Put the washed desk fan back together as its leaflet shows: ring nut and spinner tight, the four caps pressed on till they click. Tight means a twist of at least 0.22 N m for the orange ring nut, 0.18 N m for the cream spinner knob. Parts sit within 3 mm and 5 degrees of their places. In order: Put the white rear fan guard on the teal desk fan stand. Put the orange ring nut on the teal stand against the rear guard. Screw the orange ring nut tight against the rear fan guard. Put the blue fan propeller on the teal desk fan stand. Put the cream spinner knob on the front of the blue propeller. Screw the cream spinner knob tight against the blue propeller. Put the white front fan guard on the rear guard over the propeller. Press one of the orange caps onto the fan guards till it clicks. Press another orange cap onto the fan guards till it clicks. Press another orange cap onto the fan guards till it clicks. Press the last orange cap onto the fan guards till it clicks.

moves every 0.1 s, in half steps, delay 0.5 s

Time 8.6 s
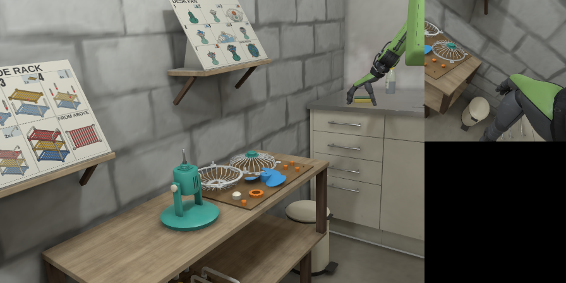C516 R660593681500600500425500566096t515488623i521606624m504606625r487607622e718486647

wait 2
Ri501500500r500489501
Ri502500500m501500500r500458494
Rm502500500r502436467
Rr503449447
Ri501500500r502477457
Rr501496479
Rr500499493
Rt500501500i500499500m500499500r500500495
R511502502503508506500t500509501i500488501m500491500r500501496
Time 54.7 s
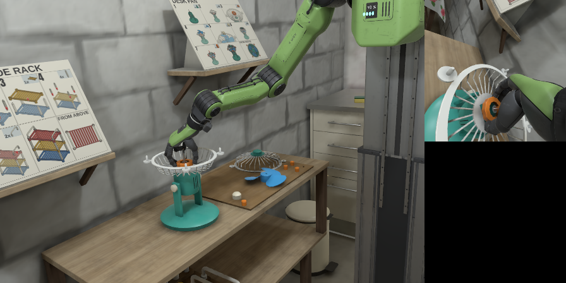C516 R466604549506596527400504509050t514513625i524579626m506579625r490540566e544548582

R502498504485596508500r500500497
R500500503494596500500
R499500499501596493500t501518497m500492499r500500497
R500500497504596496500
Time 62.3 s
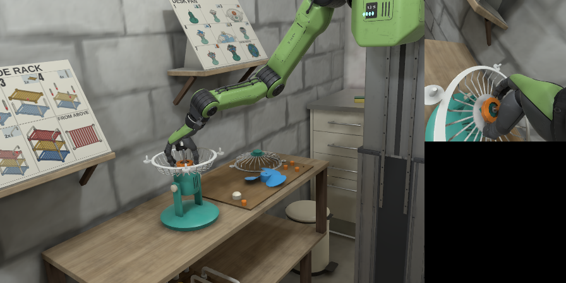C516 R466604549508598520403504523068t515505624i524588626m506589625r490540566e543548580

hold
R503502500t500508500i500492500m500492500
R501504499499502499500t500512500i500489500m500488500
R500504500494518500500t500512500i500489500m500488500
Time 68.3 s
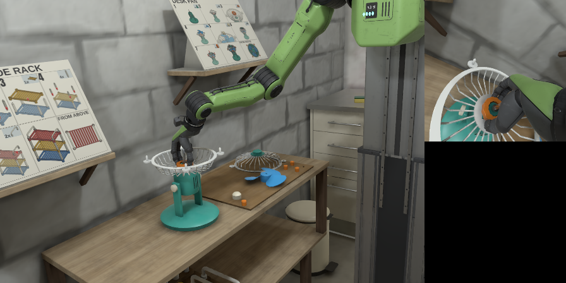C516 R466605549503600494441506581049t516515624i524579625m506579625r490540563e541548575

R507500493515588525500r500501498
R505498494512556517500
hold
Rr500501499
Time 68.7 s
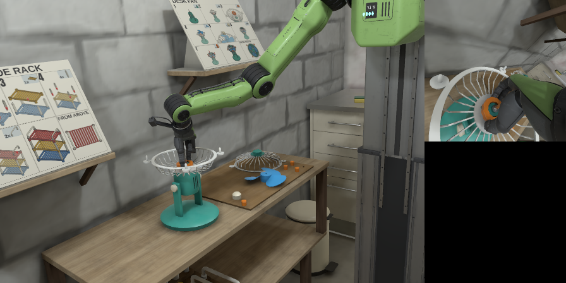C516 R466605550499600494516506599049t516514624i524578625m507578625r490541559e531544559

hold
R501498499500500503500t500513498i499493499m500493499
Rt500505500i500498500m500498500
R501498499500498500500t500499500i500501500m500501500r500499501
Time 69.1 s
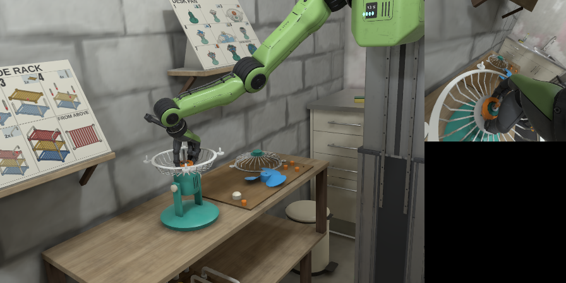C516 R466605549487599506562503579048t516515624i524578626m507578625r490542557e524537548

R500496500496482496500t500498500i500502500m500502500
R499494501493458490500t500497500i500503500m500503500
R496496504488432483500t500496500i500504500m500504500
R495498506486414476500t499492500i499508500m500509500r500499504
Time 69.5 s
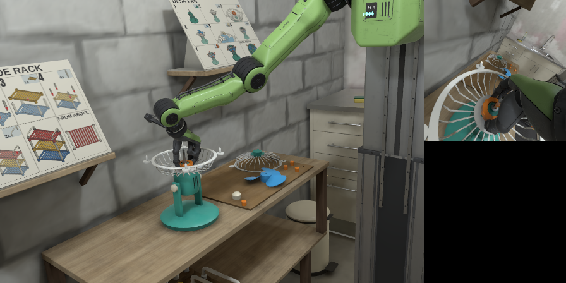C516 R466605549486599507562503578049t516514624i525578626m507578625r490543556e524537548

R496500504490406485500t499494500m500507500r500499505
R497500503493404499500i499504500m500504500r500499506
R501500501497404506500r500499505
R501500499502404507500r500500504
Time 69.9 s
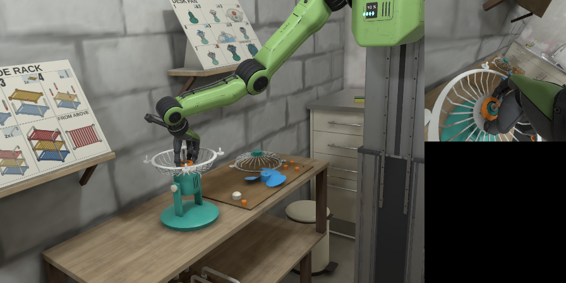C516 R467604549490600501545504589055t516512624i525582626m507582626r490542557e526539550

R500500494507404498500
R497502492517404488500
R495502490525404485500
R498502490529404486500
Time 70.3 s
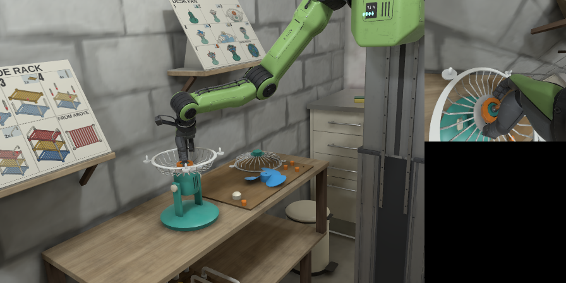C516 R466605549501600492488508599068t515506624i524589626m507589626r490541562e534546564

R503502491532406489500
R504502493531412493500
R504502496518444498500
R503502497506480500500
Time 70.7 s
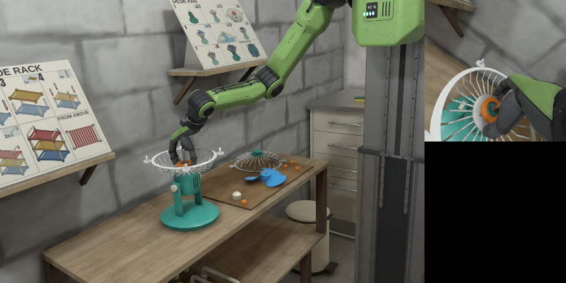C516 R466604549508600503420504560069t515505624i524589626m507589626r490541566e541548577

hold
R500500497500500500500
hold
R500500500t500504500i500498500m499496500
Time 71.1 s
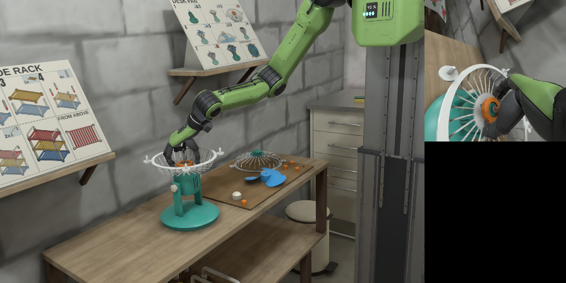C516 R466604549504595530400504500069t515505624i524589626m507589626r490541566e545548582

R500504500t500512500i500490500m499488500
R499506499499504499500i500490500m500488500
R500502500493518499500t500510500i500490500m500493500
R500502503486538501500t500498500i500496500m500500499
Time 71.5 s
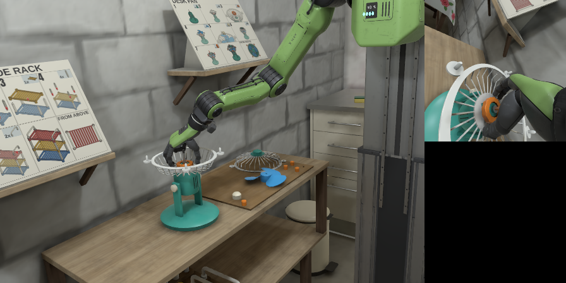C516 R466605549503595531400504497069t515505624i524589626m507589626r490541566e545548583

R497502506479562502500t500499500i500500499m500497499
R499500507472584507500t501506499i500498499m500494498r500500499
R502500510469594512500t501514498i499494499m500491498r500500497
R505500510472596515500t502517497i499491499m500489498
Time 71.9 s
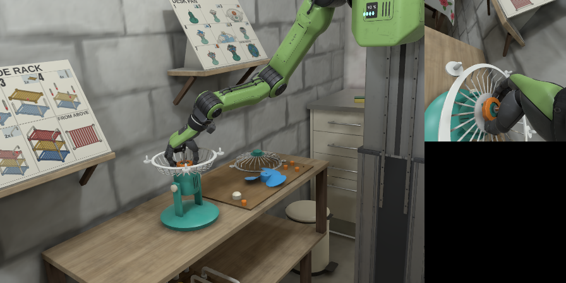C516 R466605549503595530400504498052t515513625i523582626m506580626r490540566e545548583

R505500507478596512500t501516498r500500497
R504500504486596506500t500516497i499491499m500488498r500500497
R503500500496596496500
R501500499501596490500t499517497m499490499r500500497
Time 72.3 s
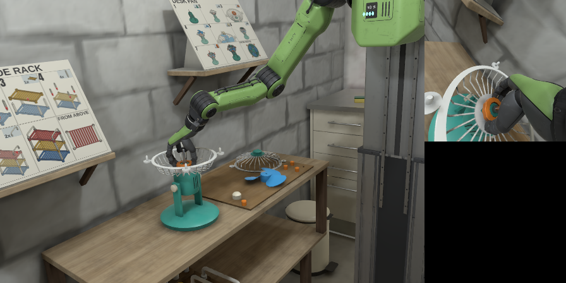C516 R466605549509599509411504546051t515514624i524580625m506580625r490541565e543548579

R504500496504596496500i499493499
R505500494509596505500r500501497
R507500493512596517500
R505500491515590522500
